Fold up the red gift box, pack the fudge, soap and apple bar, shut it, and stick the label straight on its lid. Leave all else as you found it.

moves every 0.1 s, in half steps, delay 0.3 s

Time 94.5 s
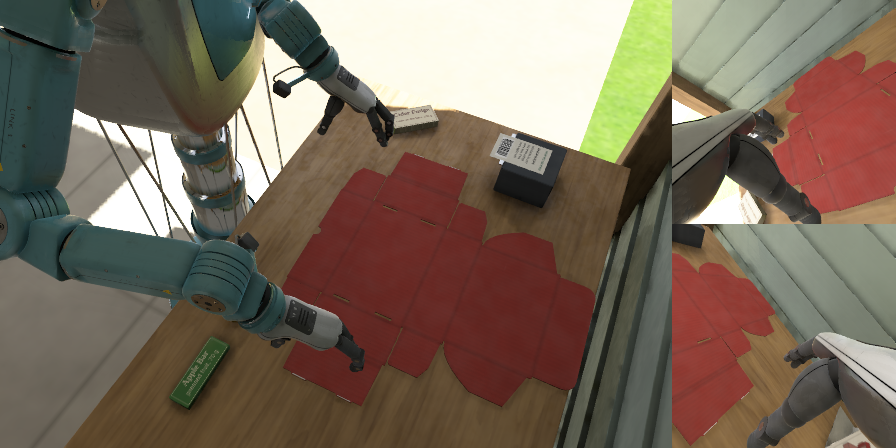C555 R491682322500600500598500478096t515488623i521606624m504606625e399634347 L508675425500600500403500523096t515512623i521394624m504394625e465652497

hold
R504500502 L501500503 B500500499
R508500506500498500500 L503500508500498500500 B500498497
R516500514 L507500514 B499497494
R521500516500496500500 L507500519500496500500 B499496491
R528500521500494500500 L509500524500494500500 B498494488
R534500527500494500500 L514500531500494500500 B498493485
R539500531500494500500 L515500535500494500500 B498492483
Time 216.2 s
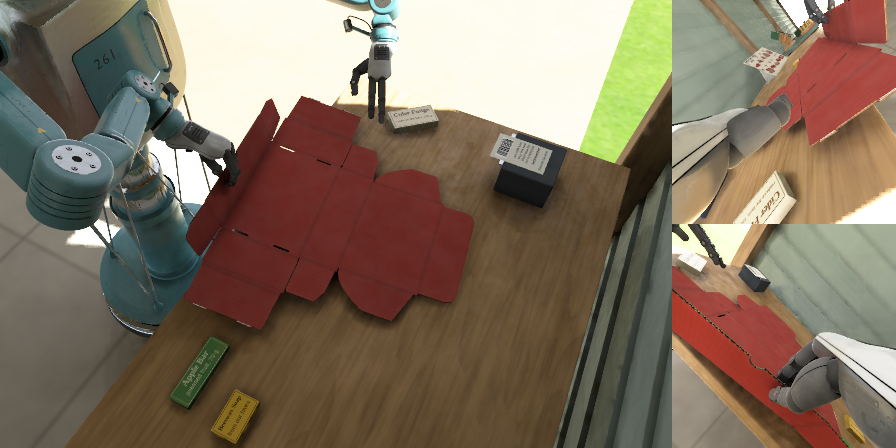C555 R446696418517598494592482466000t515539624i520552625m504553624e412633360 L523713487499597476504524597044t564411569i527356597m504347603e464663549

R497458503505500509500
R497458503503500508500e496466494
R495458502503500508500e498464495
R495468502
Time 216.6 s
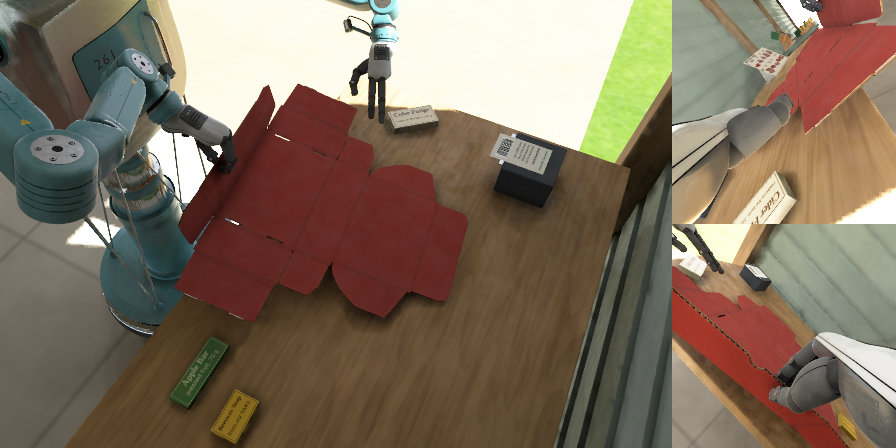C555 R445687418510599497593489465000t515539624i521552625m504553624e412627358 L523713487499597476504524597045t564411569i527356597m504347603e464663549

R497486501500500504500 L500500500
hold
R502500501500500500500
hold
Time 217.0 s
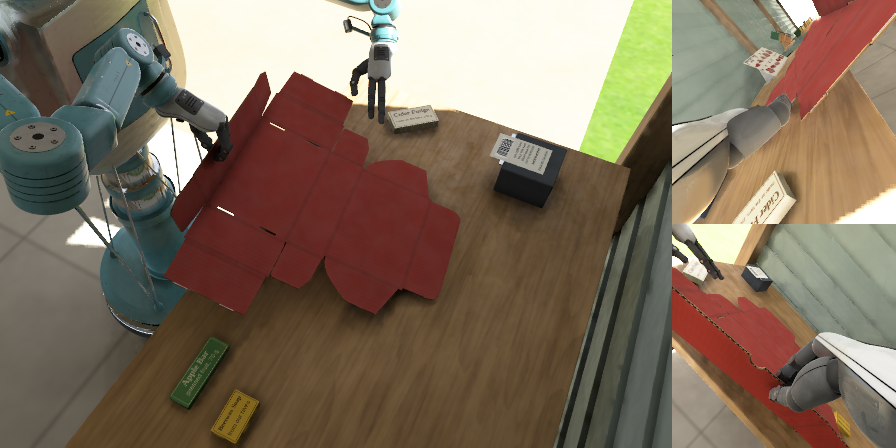C555 R444680419505600499594494465000t515539624i521552626m504553624e411620356 L523713487499597476504524597044t564411569i527356597m504347603e464664549

hold
hold
L517510501498510490500
L530520501496520480500
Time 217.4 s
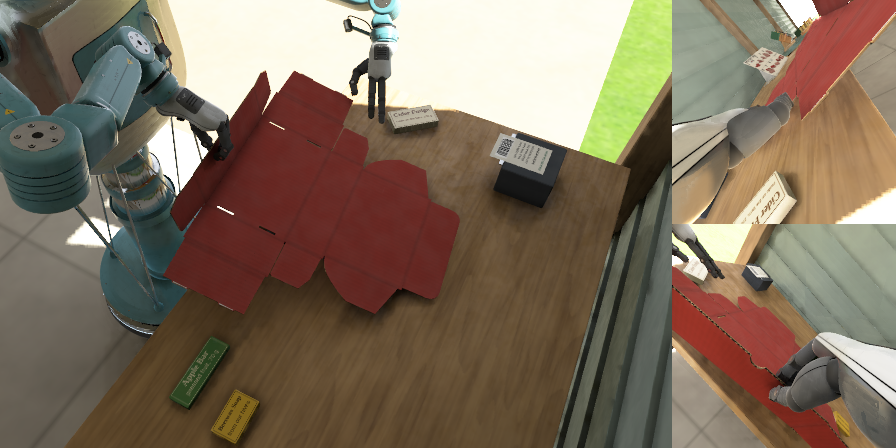C555 R444680419505600498594495465000t515539624i521552626m504553624e411620357 L523713487499597476504524597045t564411569i527356597m504347603e464663549

L529532500497520479500
L519540498497518479500
L510552493498514479500
L506560487498510481500
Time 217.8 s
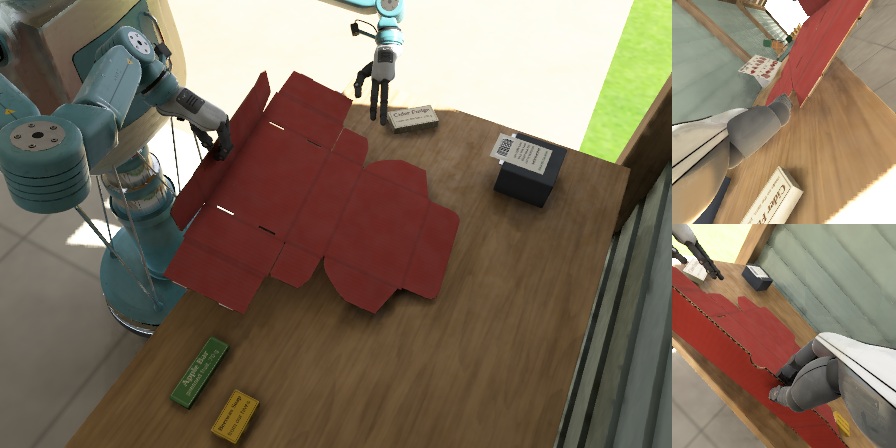C555 R444680419505600498594495465000t515539624i521552626m504553624e411620357 L528716487505596474515525596044t564411569i527356597m504347603e466663545

L501548478499512488500
L498528466501514494500
L490516449501514498500
L485510438500512500500
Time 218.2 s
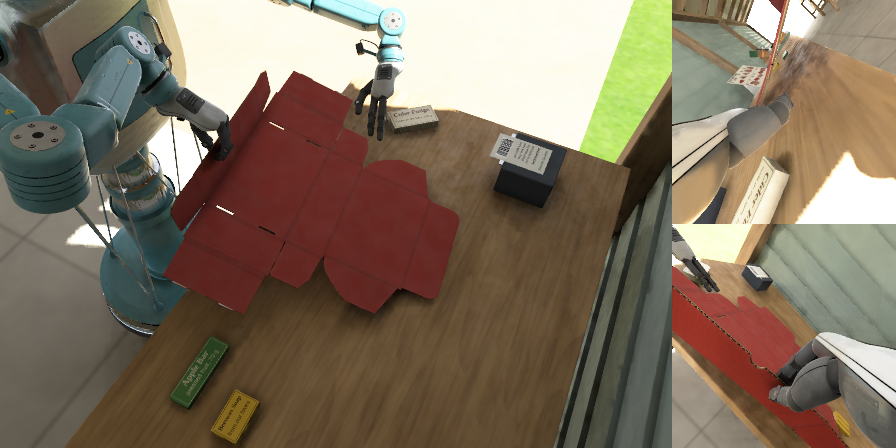C555 R444680419505600498594495465000t515539624i521552626m504553624e411620357 L530727485516594470528524593045t564411569i527356597m504347603e467666537

L489504457502508501500
hold
hold
hold
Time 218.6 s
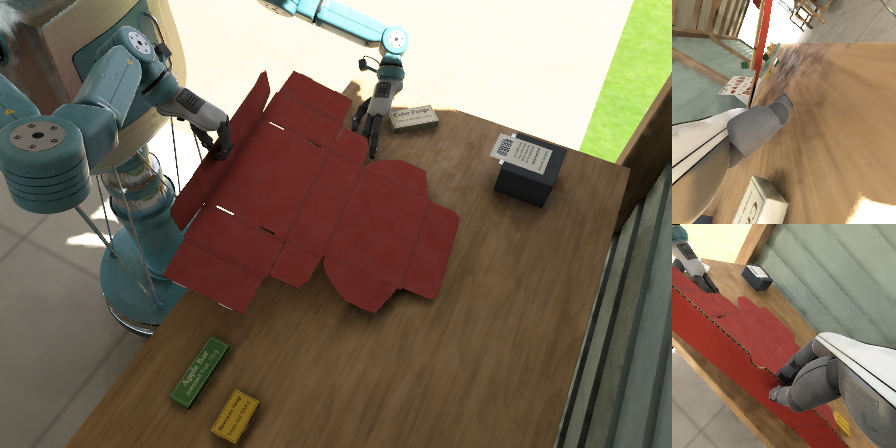C555 R444680419505600498594495465000t515539624i521552626m504553624e411620357 L528731473514594469538524589044t564411569i527356597m504347603e470665527

L493506477
L485510451
L480510442
L479508444e493508486
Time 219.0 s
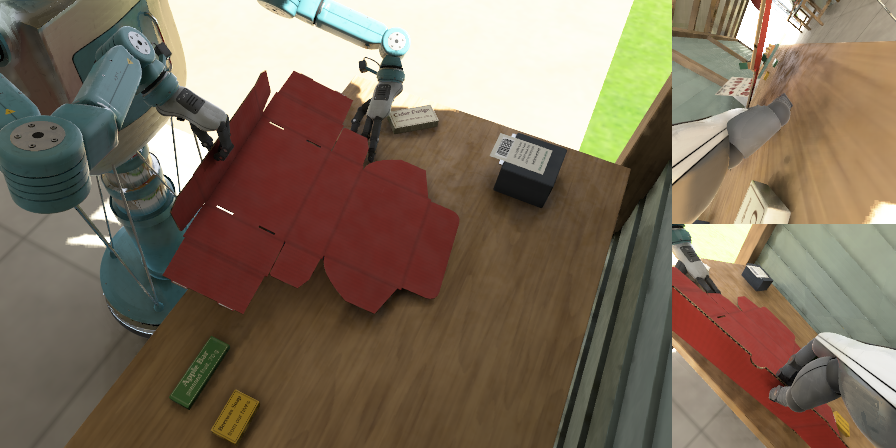C555 R444680419505600498594495465000t515539624i521552626m504553624e411620357 L527731473514594470538523589045t564411569i527356597m504347603e470665526

L481508445e495504482
L484506449
L489504466
hold
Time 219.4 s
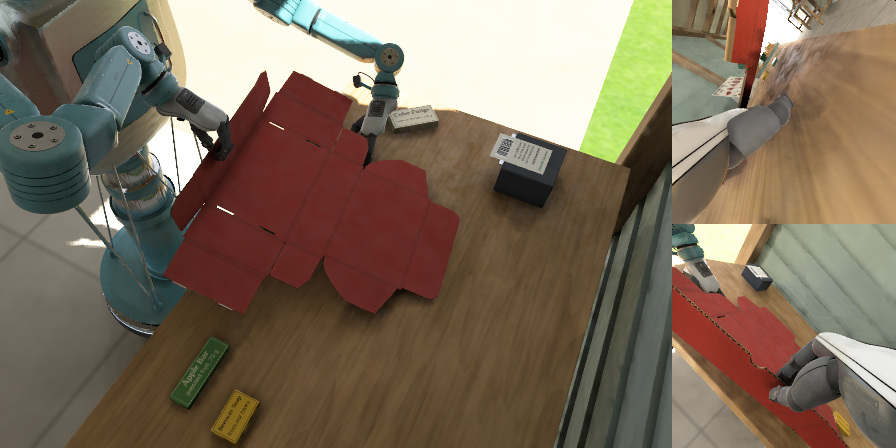C555 R444680419505600498594495465000t515539624i521552626m504553624e411620357 L523733460514594470538523589044t564411569i527356597m504347603e469668522

hold
hold
R500528500499500497500
R500554500500500496500
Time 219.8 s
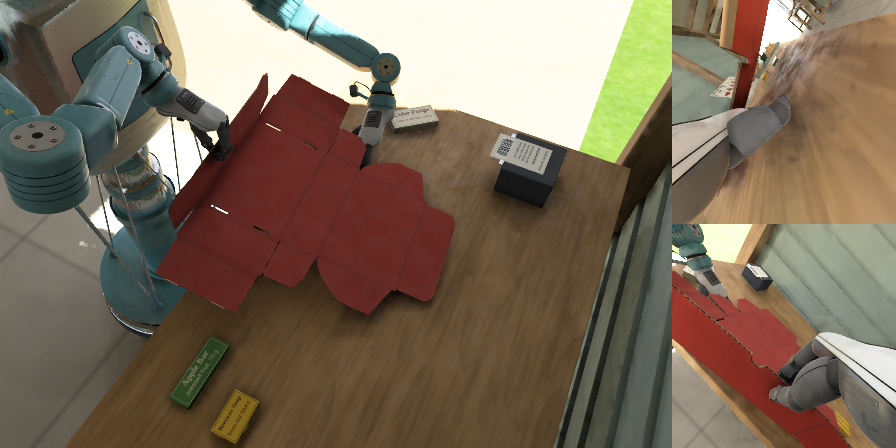C555 R444680419505600498594495465000t515540624i521553626m504553624e411620357 L521734454513594470538523589044t564411569i527356597m504347603e468668518

R499562502498500495500
R497556503498498495500
R497552503498498495500e504532511
R497548503499500493500e505530513
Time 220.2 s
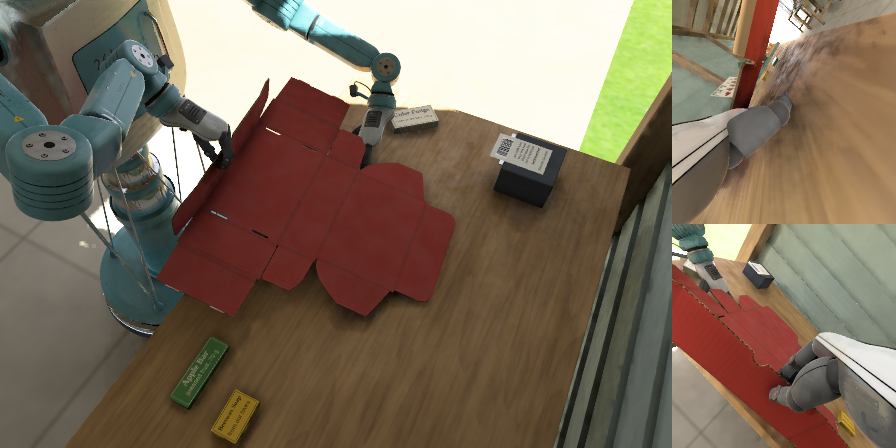C555 R444687419507600498593493465000t515540624i521553626m504553625e411624357 L521734455513594470538524589044t564411569i527356597m504347603e468668518

R497544503497500492500e503532512
R495542502497500492500e501532512
R492540503497500492500e501530512
R493538501497500492500t500511495m501496498e501530512
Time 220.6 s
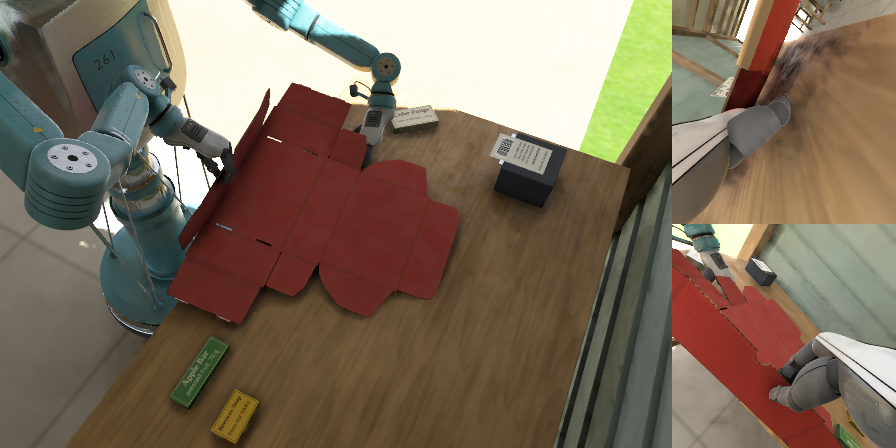C555 R443698419511599497593488466000t515540624i521553626m504553625e412632359 L521733455513594469538524589044t564411569i527356597m504347603e468668519

R492536503497500492500
R492532503496500494500
R495520502
hold
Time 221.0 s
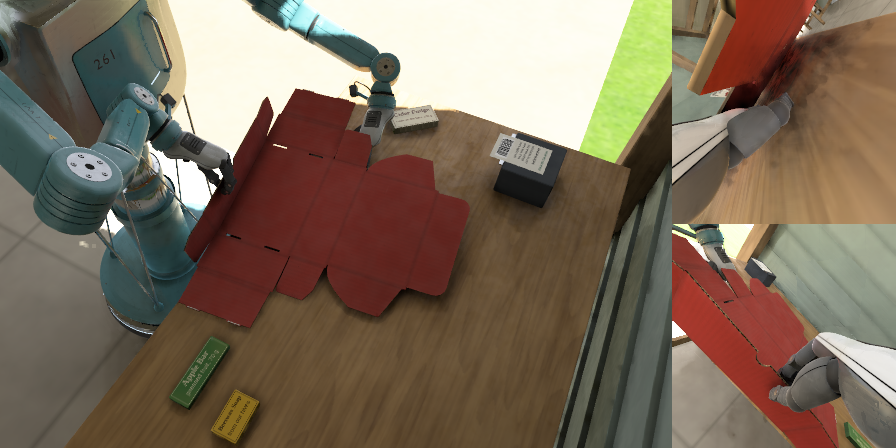C555 R442707420517598495592482466000t515540624i521553626m504553625e412639362 L521734454513594470538523589045t564411569i527356597m504347603e468668519

R500502500500500500500
hold
R501500498t500509497i500494497m500498499
R498494499t500503499i500498499m500499500
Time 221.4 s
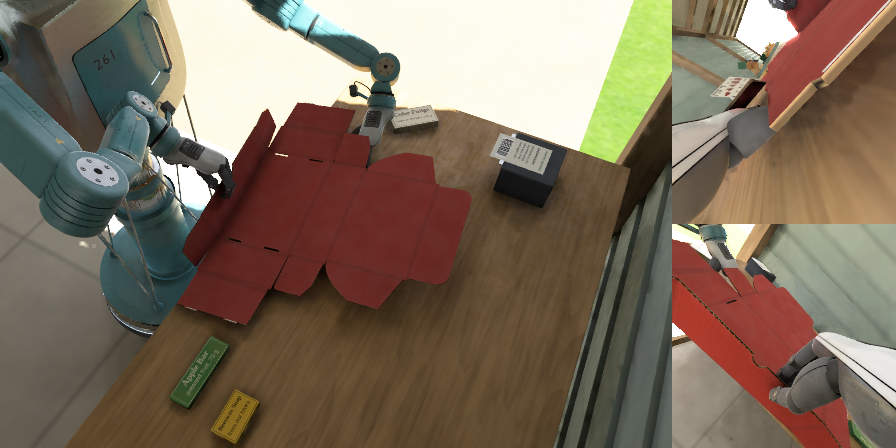C555 R442710420519598493592479466000t515539624i521552625m505552624e412643364 L521734455514594470538523589044t564411569i527356597m504347603e468668519

R497484501501500503500t500499500i500501500m500501500
R502462501500492509500t500499500i500501500m500502500
R508446502499482513500t500499500i500502500m500502500e505436480
R516454503495474511500t500498500i500503500m500503500
R521472503494470508500t500494500i500508500m500506500
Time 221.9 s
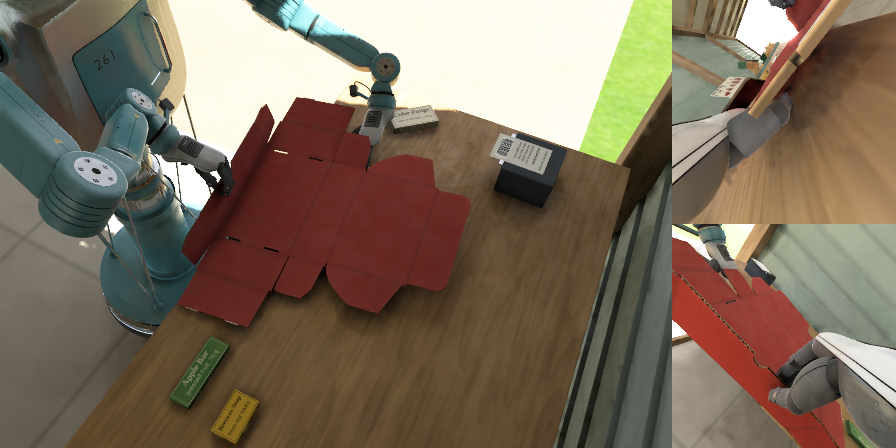C555 R441708420518598494592481467001t515537624i521553625m505553624e412642363 L521734455514594470538523589045t564411569i527356597m504347603e468668519

R521484503492468507500t500487500i500513500m500512501
R521490503491466505500t500482500i500517500m500516501
R522494506490466502500t500482500i500518500m500517501e500462496
R522496506490466502500t500483500i500518500m500518500e503462499
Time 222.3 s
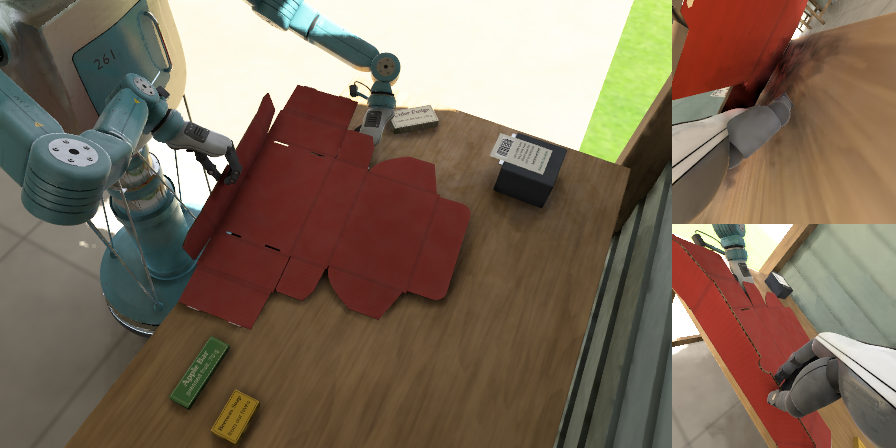C555 R444699421512599493598487487010t515533624i521558625m505558624e413630359 L521734455513594470538523589044t564411569i527356597m504347603e468668519

R522498506490466502500m500514500e502466501
R524498505489468499500
R524496505489468499500
R521498507489468499500
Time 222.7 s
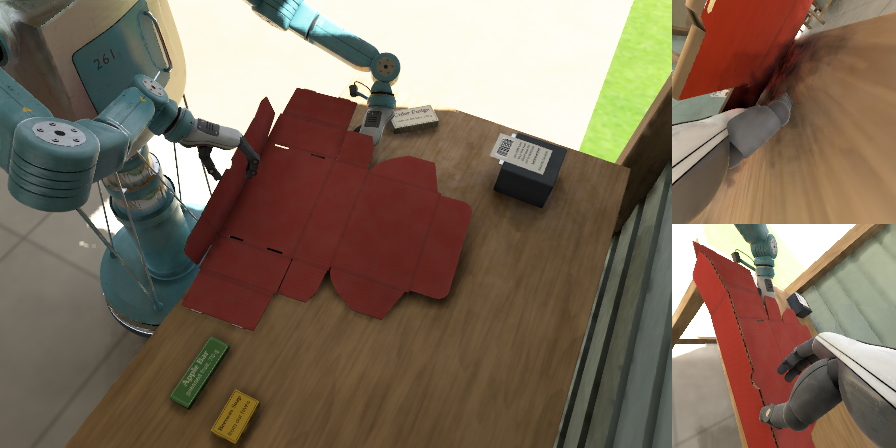C555 R449698422512599488599490513052t515512624i521580625m505579625e413622358 L521734455514594470538523589045t564411569i527356597m504347603e468668519

R520498509490468498500t500501500
R520498509491468496500
R519500511493468497500e506480507
R519502511493468497500e507480510
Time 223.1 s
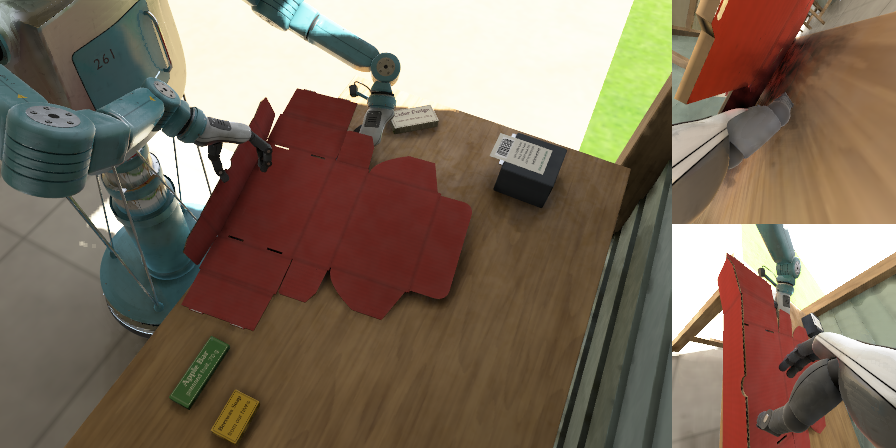C555 R454698423516597483592491538061t515508624i521584625m505584625e413616359 L521734455514594470538523589044t564411569i527356597m504347603e468668518

R518506513492468494500e508488512
R519510515492468494500
R516516518492466494500
R518518519490466493500
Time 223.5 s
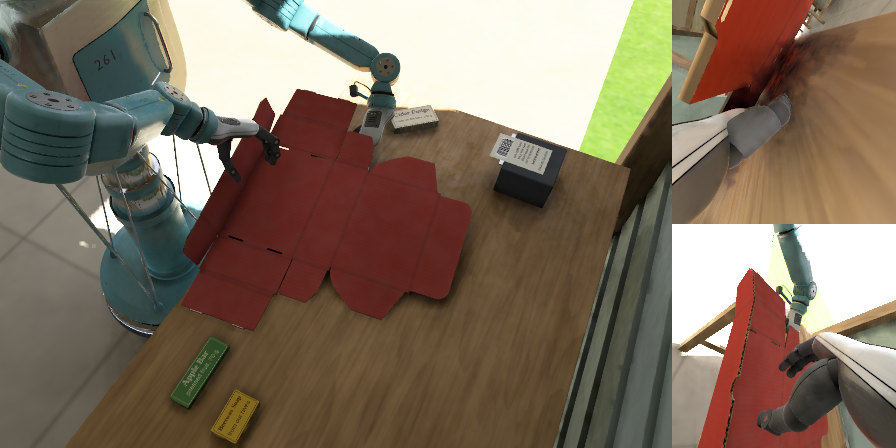C555 R459698425523595481580492560060t515509624i521584625m505585625e414612360 L522734455514594470538523589044t564411569i527356597m504347603e468669519

R518520519491466491500
R519524522493468492500
R519528520493470492500
R519532520492470490500
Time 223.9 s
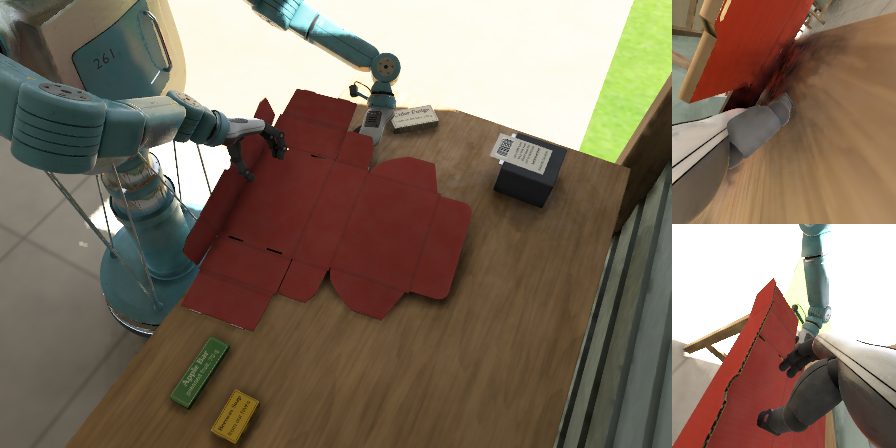C555 R463701429533593482562493578060t515509624i521584625m505585625e417611364 L521734455514594470538523589044t564411569i527356597m504347603e468668518

R520546518492474488500e506556505
R521556516494478489500e499572502
R514538509e497550501
R503512503499496497500
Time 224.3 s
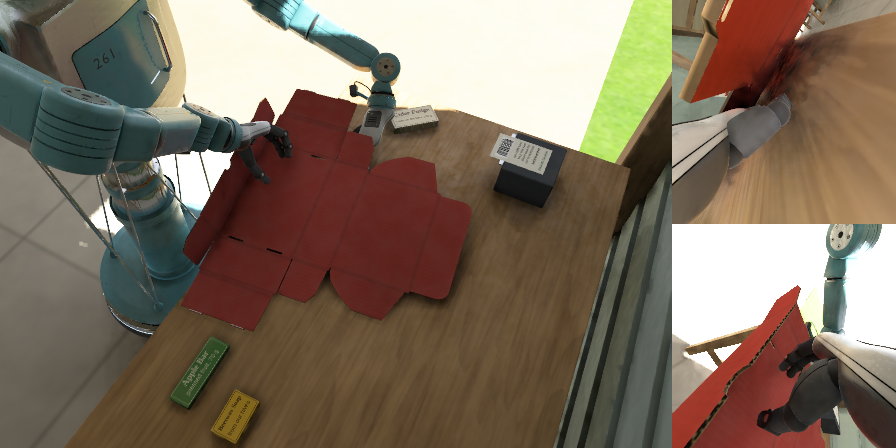C555 R468708434544589485542495591060t515509624i521584625m505585625e420616367 L521733455514594470538523589044t564411569i527356597m504347603e468668518

hold
hold
R505520498
R507540499
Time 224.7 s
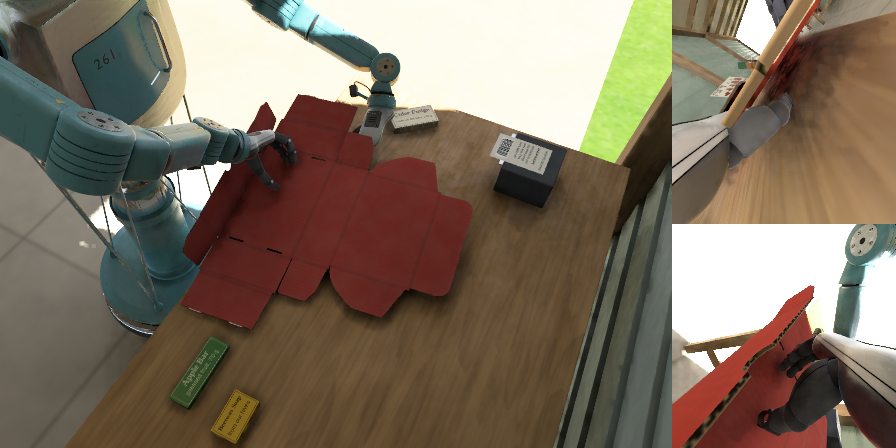C555 R471714435548587487534496594060t515509624i521584625m505585625e420626368 L521734455514594470538523589044t564411569i527356597m504347603e468668519

R504542500e489548499
R500530500e488540497 Lt500501501
R501524498 Lt502502503
R503524497t504502501 Lt504504505
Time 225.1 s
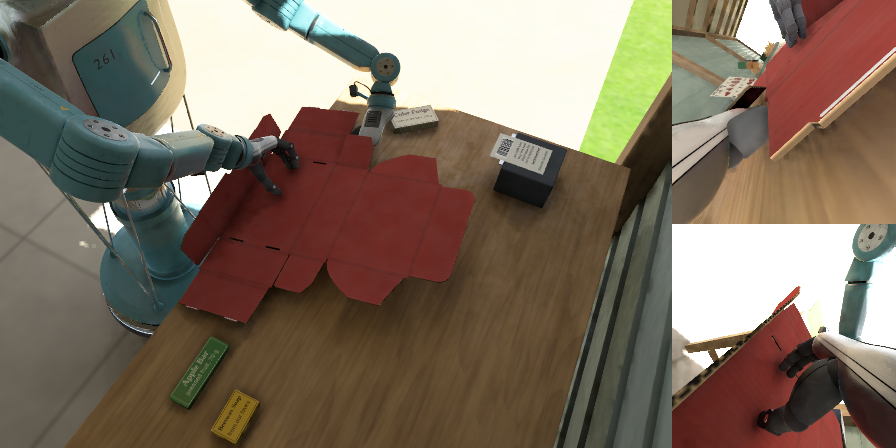C555 R471719435548587487534495594061t514509624i521584625m505585625e420630368 L521734455514594470538523589044t564411569i527356597m504347603e468668519

R504522495t506502501 Lt504505505
Rt507504501 Lt502504504m500500499
Rt508504501 Lt499502502
Rt509505501i501502501 Lt497500501
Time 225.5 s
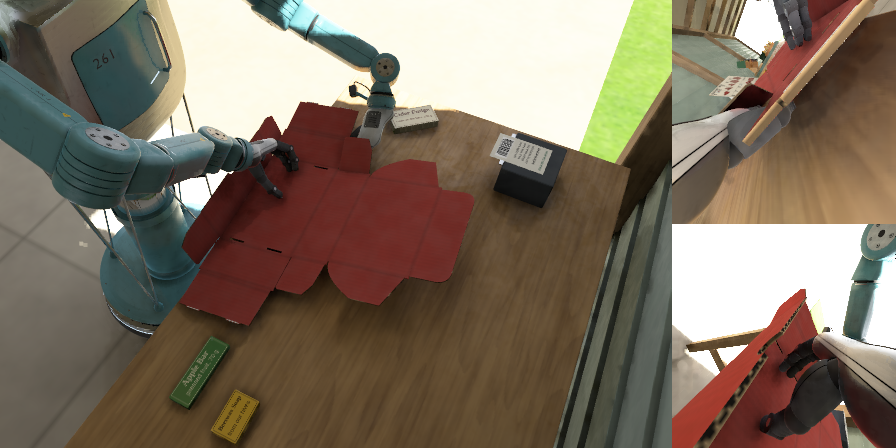C555 R471721436548586486534496594062t510507624i521583625m505585625e419634368 L521734455514594470538522590046t566413573i527358598m504347603e468668518

Rt510505501
Rt511506501
Rt511506501
Rt512506501i501502500 L509496491494504495500
